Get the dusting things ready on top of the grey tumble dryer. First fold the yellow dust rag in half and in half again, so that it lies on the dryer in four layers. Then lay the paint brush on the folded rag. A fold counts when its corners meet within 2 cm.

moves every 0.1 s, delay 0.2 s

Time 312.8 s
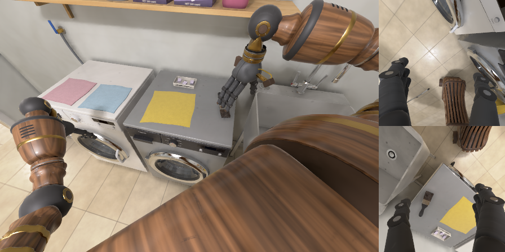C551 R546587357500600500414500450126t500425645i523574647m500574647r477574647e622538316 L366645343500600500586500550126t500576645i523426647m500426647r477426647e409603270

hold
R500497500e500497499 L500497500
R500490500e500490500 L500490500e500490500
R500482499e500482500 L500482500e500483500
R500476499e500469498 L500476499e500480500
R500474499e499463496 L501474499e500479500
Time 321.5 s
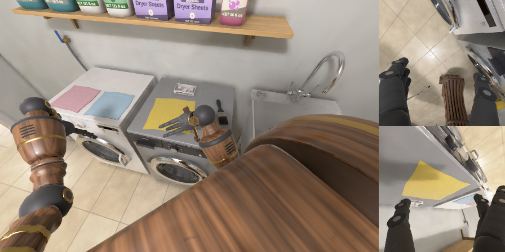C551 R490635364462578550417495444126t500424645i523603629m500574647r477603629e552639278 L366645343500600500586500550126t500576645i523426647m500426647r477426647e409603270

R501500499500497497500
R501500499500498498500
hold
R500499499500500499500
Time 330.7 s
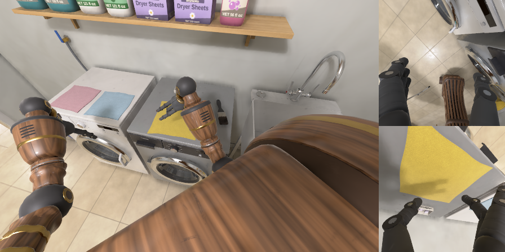C551 R483634385483591537406496465081t500449645i523602630m500548647r477602630e528630303 L366645343500600500586500550126t500576645i523426647m500426647r477426647e409603270

R477512501492509499500t500504500m500496500
R477513501493510499500t500504500m500495500
R477512501493510499500m500495500
R477512500493509499500t500507500m500495500
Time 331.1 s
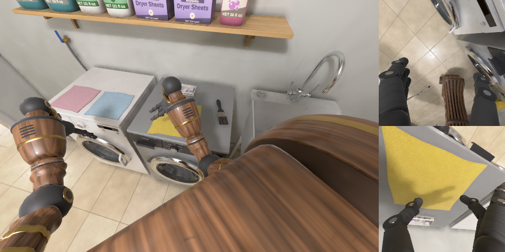C551 R472640386489596527402495479074t500452645i523601630m500544647r477601630e516625305 L366645343500600500586500550126t500576645i523426647m500426647r477426647e409603270

R477512500493509499500t500499500m500499500
R478512501493509499500t500505500i500499500m500490499r500499500
R477512502493509499500t500503500i500501499m500497500r500501499
R477513501493509499500t500509500m500495500
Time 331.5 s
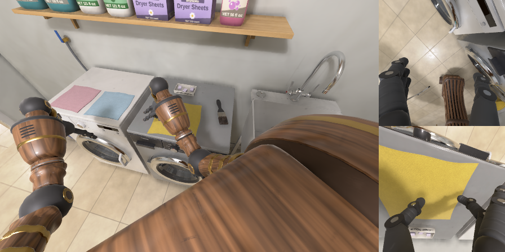C551 R462646386494598518400495494066t500455645i523601630m500539647r477601630e508619309 L366645343500600500586500550126t500576645i523426647m500426647r477426647e409603270

R477512501493509499500t500502500m500497500
R478512501493509500500t500507499i500501499m500487498r500501499
R482512501494508500500t500505500i500503498m500496500r500503498
R486513501495506500500
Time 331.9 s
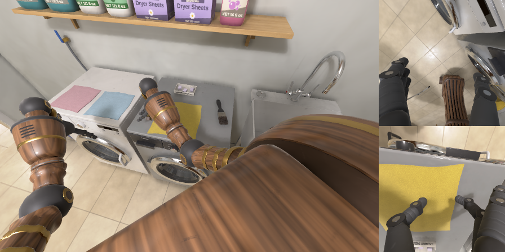C551 R452652386499600507400498509055t500461645i523600631m500533646r477600631e501610315 L366645343500600500586500550126t500576645i523426647m500426647r477426647e409603270

R491514500497504500500t500505500m500502501
R496514500t500502500m500498500
R499513500t500509498i500497502m500486497r500497502
R500513500t500503500i500501500m500501500r500501500
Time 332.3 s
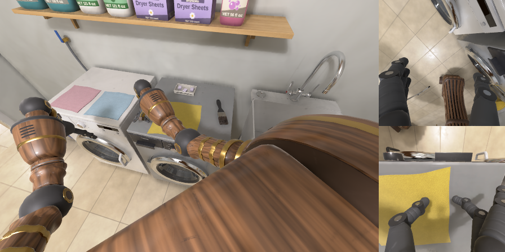C551 R446659386500600500402500517045t500466645i523602630m500529646r477602630e499605319 L366645343500600500586500550126t500576645i523426647m500426647r477426647e409603270

R501510499
R500506500
hold
Rt500498501
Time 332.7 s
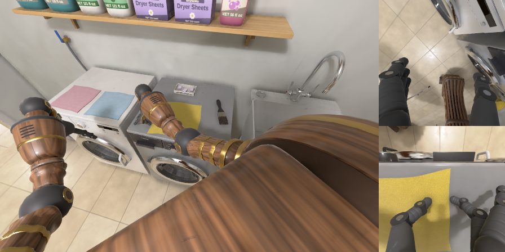C551 R446663387499600501402499517039t500470644i523602629m500527646r477602629e499605319 L366645343500600500586500550126t500576645i523426647m500426647r477426647e409603270

hold
hold
Rt500504500m500496500
hold
hold
